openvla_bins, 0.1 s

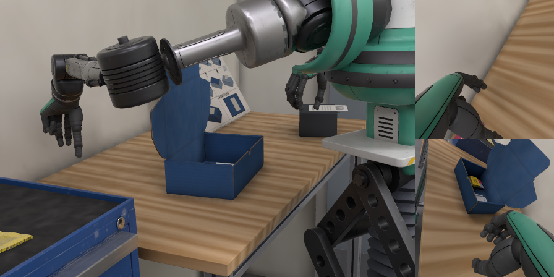R 269 -90 1631, -6 97 23, -88 5 -47, 40, tips 15 20 125, 21 74 125, 4 74 125, -13 75 122, -27 77 109. L -307 17 1368, 4 96 28, 50 22 -84, 88, tips 15 3 125, 24 -98 126, 6 -101 125, -10 -40 66, -22 -39 59. Base. Camera 484, -3 -96 -26

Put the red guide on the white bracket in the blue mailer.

128 128 128 128 128 128 106 128 128 128 128 128 128 128 128 128 128 128 128 128 128 128 114 137 124 127 111 122 222 128 125 129 129 130 128 128 128 128 128 128 128 128 128 128 128 128 128
